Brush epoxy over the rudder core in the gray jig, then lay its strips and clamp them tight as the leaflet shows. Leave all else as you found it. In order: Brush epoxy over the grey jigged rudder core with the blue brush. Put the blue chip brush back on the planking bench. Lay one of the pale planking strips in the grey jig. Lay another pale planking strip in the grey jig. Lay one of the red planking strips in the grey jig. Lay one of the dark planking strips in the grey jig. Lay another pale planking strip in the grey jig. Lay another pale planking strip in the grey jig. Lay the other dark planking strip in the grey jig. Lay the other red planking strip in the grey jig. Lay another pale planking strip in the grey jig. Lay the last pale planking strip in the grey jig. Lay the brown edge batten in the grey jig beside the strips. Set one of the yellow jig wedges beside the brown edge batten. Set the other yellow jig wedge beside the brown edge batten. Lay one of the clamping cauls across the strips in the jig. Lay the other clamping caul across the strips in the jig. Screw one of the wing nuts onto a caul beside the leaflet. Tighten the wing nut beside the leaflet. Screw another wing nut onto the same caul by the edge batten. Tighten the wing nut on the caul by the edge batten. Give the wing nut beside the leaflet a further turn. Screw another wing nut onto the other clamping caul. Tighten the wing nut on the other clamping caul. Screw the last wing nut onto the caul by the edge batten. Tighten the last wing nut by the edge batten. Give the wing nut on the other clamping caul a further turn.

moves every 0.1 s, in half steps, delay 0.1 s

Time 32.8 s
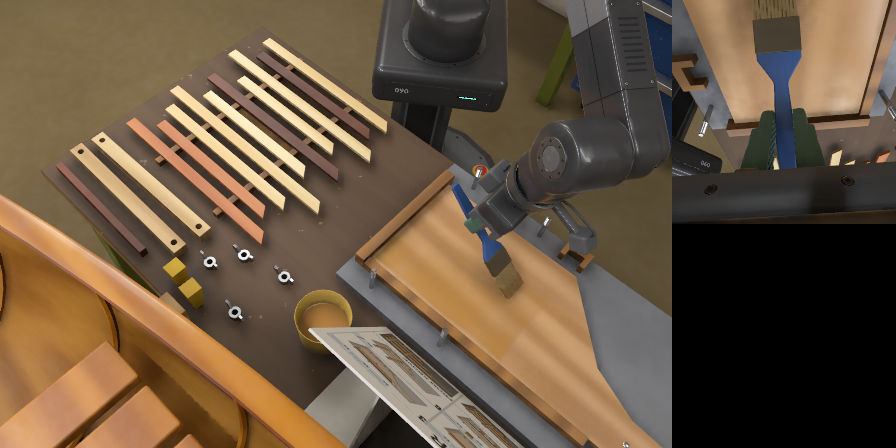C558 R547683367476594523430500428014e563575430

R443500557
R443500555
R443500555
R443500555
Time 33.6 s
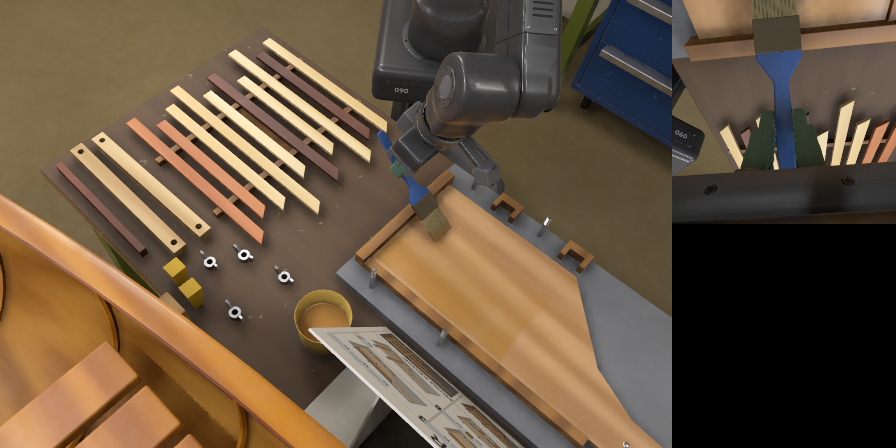C558 R522683391477594523430500428014e552567444

R453498472
R471488471
R491480490
R501482502
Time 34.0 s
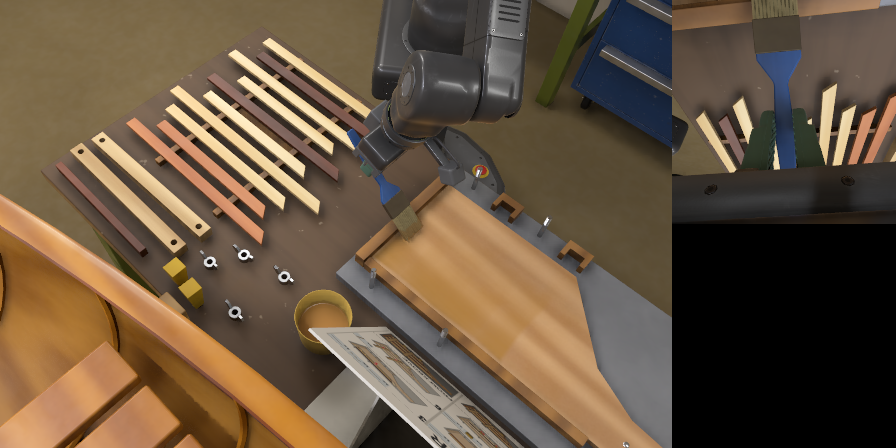C558 R513682387476594524430501428014e550568442

hold
hold
hold
hold
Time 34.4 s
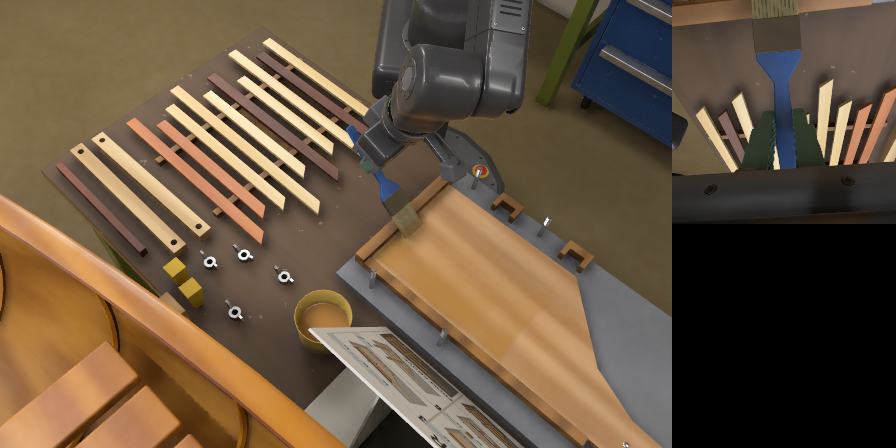C558 R514680388476594524430500428014e550568442

R487482483
R471466462501498502500
R457452443506496507500
R448446432510496512500
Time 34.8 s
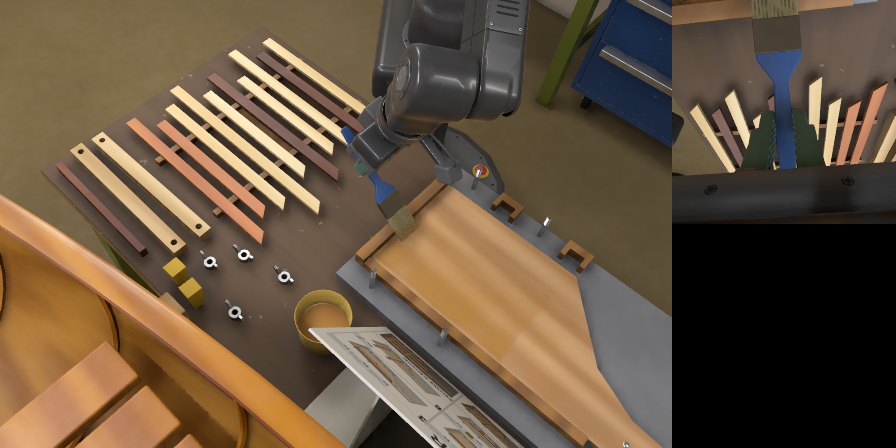C558 R509675382475594524431500428014e548570439

R441452423510494514500
R438462420510494514500
R437476416510494512500
R435488416510494512500
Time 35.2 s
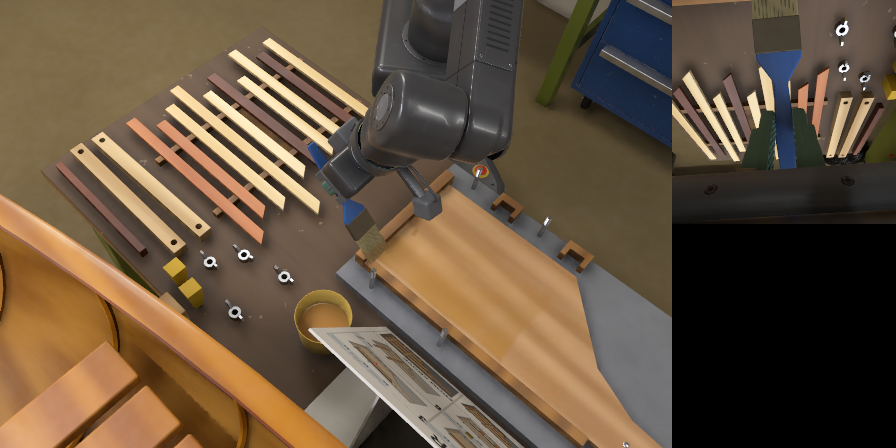C558 R497666364465589531434500425014e544579424

R439500422510494512500
R448506432507496510500
R463508450504498507500
R477508471
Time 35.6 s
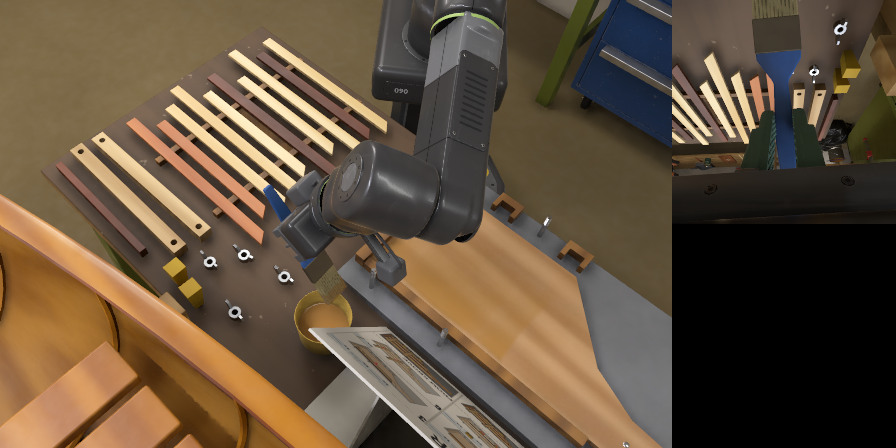C558 R484666348458584535436501423014e539593409

R490506488
hold
hold
hold
